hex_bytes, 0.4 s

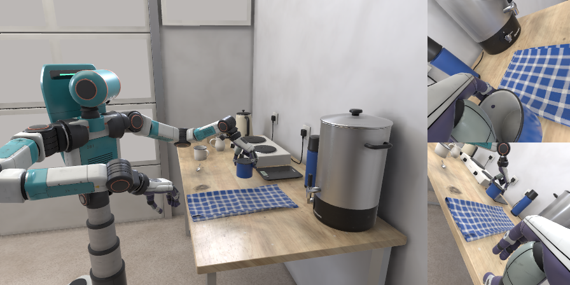R -169 447 809, 18 97 18, 68 -26 68, 30, tips 15 25 122, 21 70 123, 4 70 123, -13 70 119, -28 72 108. L 148 479 1263, -1 100 1, -91 -1 40, 81, tips 15 1 122, 24 -101 120, 6 -89 123, -8 -29 64, -17 -31 56. Camera 1478, -1 28 96, 100 2 0

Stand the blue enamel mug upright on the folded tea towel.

80B8078028008017FCAE5800800800800800800800800800800800800800800800AF15678817F67F59284C8800800800800800800800800800800800800800800800
